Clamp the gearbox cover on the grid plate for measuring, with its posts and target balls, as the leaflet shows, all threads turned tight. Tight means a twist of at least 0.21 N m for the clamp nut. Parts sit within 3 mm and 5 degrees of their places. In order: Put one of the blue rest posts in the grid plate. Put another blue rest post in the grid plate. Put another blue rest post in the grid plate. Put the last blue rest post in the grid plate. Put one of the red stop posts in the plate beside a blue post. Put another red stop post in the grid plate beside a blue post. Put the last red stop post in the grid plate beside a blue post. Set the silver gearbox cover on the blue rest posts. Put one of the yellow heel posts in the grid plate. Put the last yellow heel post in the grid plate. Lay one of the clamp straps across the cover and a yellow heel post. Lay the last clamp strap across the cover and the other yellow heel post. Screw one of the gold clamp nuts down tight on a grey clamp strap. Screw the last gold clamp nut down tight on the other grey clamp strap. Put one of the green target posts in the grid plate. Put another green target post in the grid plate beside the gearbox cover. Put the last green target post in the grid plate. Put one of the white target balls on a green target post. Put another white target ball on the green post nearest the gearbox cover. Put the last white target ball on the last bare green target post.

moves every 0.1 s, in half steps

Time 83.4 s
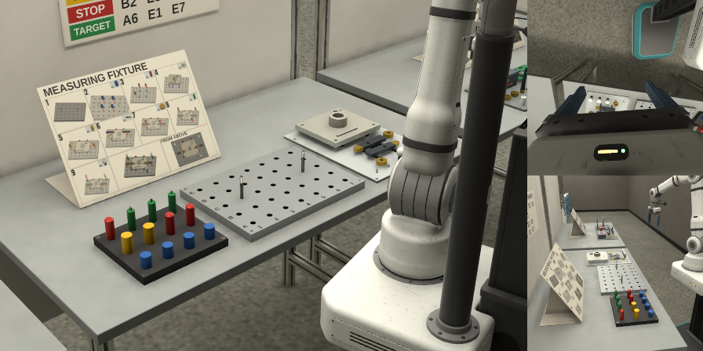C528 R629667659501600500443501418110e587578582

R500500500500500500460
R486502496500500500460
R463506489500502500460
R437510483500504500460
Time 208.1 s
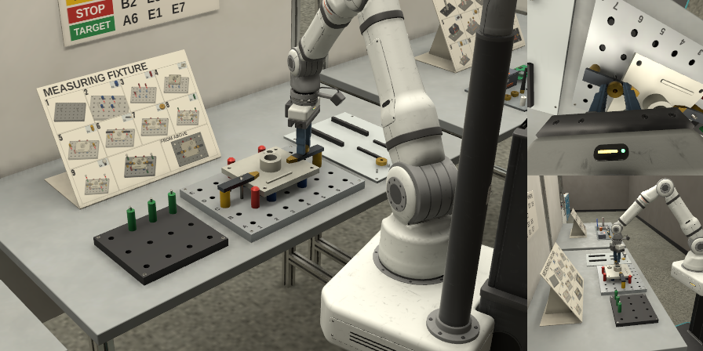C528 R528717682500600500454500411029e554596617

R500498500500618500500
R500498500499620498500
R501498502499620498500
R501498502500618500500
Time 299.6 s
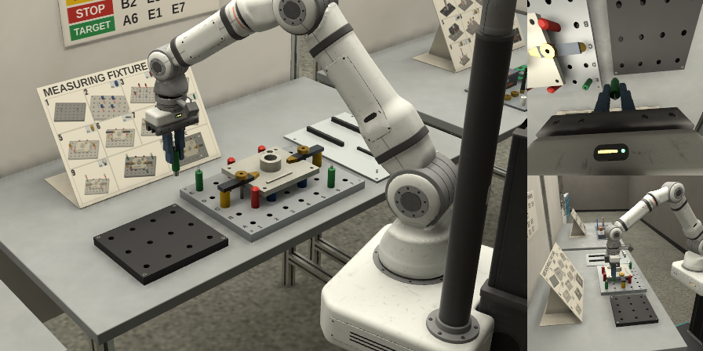C528 R455701643500600500424500435017e523599597

R581490581
R581494581
R582496583
R581500581
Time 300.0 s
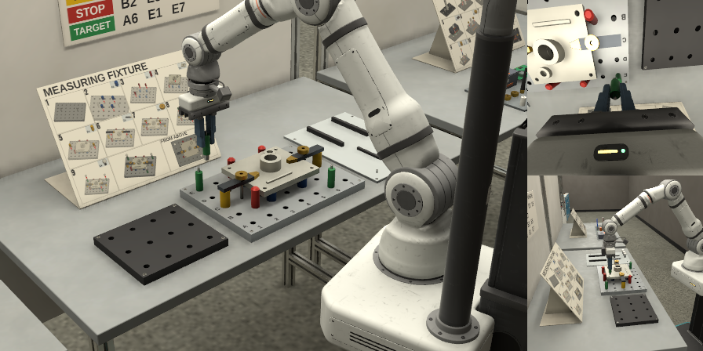C528 R471700659500600500424500435017e531597604

R581502581
R581506581
R581508581
R581512581
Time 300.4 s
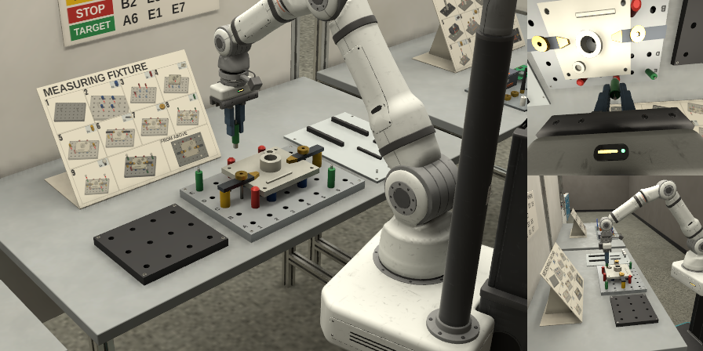C528 R488701676500600500424500435017e538598611

R581514581
R581520581
R581524579
R578530578
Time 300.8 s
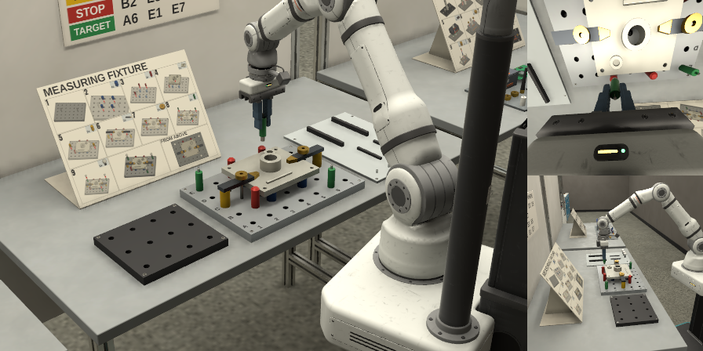C528 R505705692500600500424500435017e544602621

R576536576
R568544566
R556550555
R537550536
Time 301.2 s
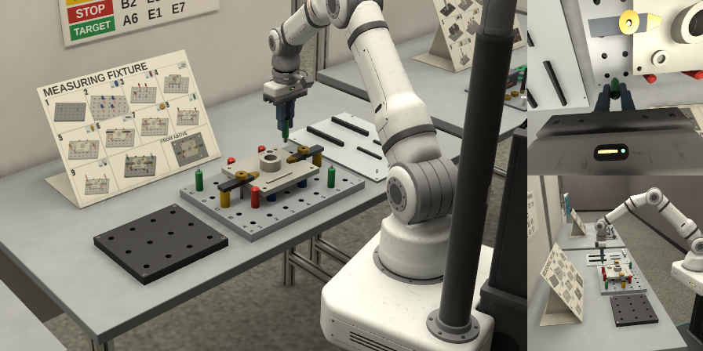C528 R519714706500600500424500435017e548609631

R521546520
R507528508
R503510501501500502500
hold
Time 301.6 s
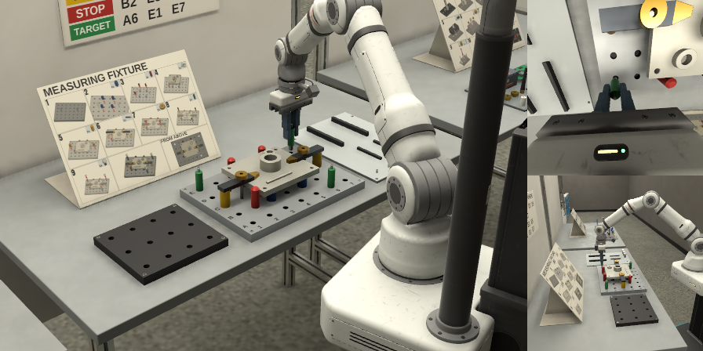C528 R521720709500600500424500435017e549613635

hold
R497504499
R497510499
R499514498
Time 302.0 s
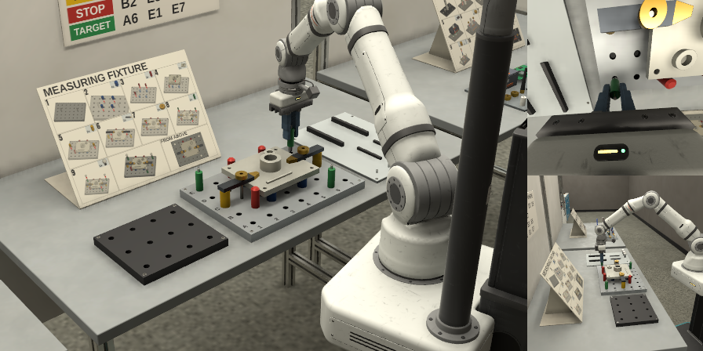C528 R521721709500600500424500435017e549613635

R500518500
R500522500
R500524500
R500516500
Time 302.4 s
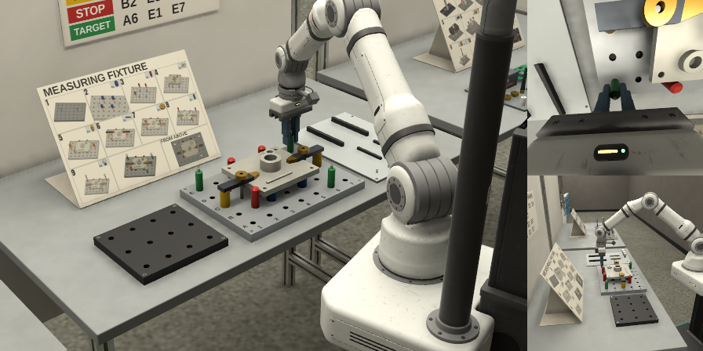C528 R521725709500600500424500435017e548615636

hold
hold
R500502500500500500513
hold
hold
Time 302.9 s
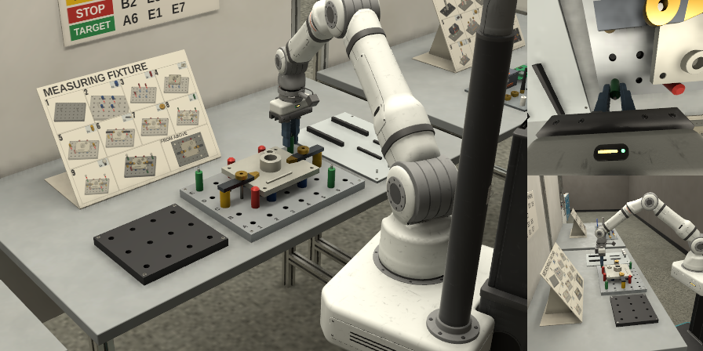C528 R521726709500600500424500435018e548615637

hold
hold
hold
hold
hold
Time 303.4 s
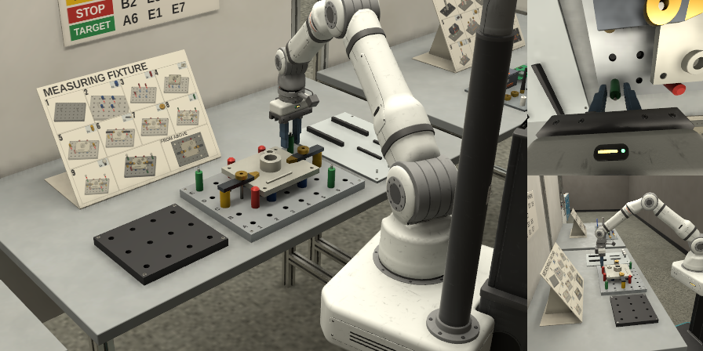C528 R521726709500600500424500435030e548615637

R502460499
R504422499500500500504
R516404499
R536416494
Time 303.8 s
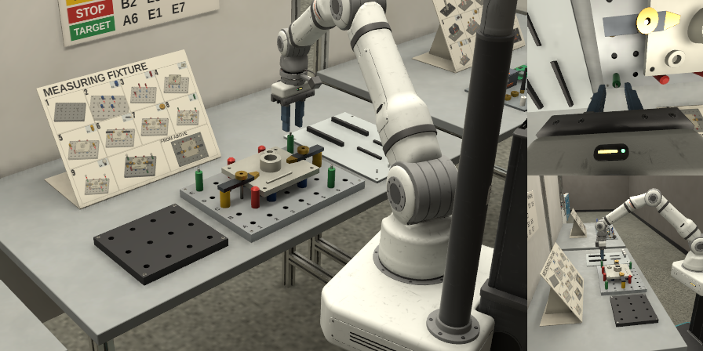C528 R523712709500600500424500435034e550610633

R568434495
R596450490
R612470489
R616486489
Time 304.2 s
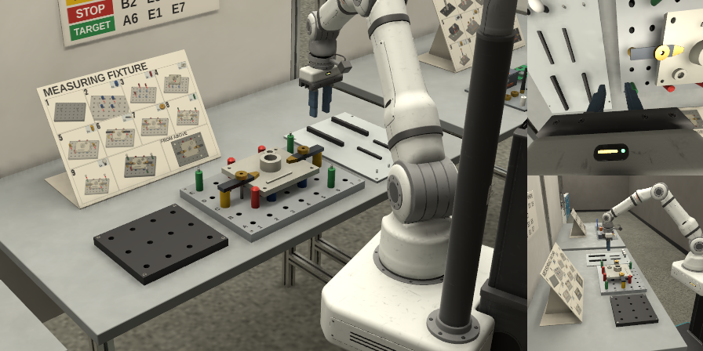C528 R543703707499600500424500435034e560601627

R616500489
R618508487
R618516487
R616522489
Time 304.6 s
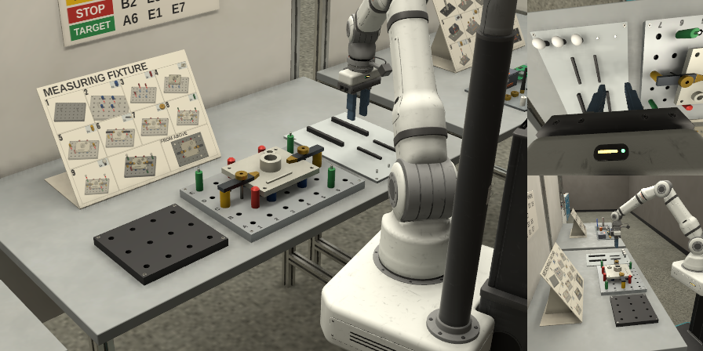C528 R567705704499600500424499435034e571598625

R612532489
R608540488
R596546490
R582552492
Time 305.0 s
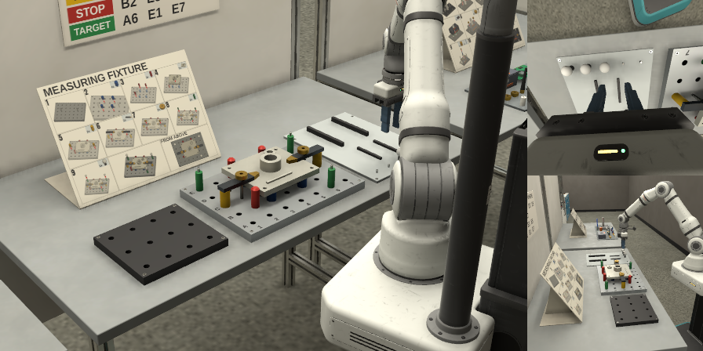C528 R588714702499600500424499435034e580600627

R555552495
R530548496
R512528498
hold
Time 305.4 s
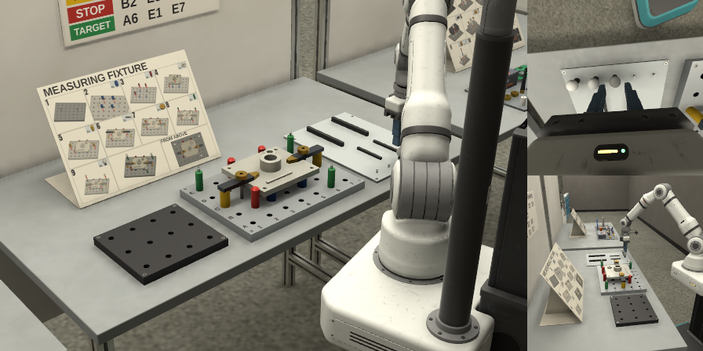C528 R593722702500600500424499435034e585603631

R500500500
hold
hold
hold
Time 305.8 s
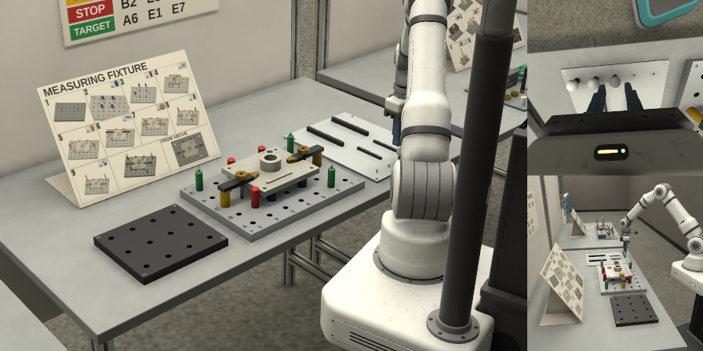C528 R593722702500600500424500435034e585603631

R500518500500500500505
R500536500
R500548500
R500544500
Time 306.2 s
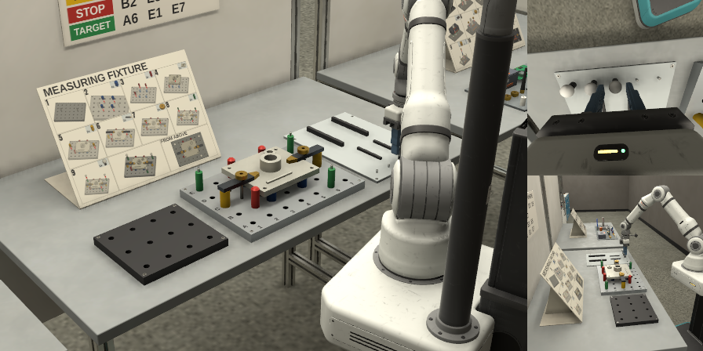C528 R593728702500600500424500435039e585606634

R499528498
hold
hold
R500498500500500500461
hold
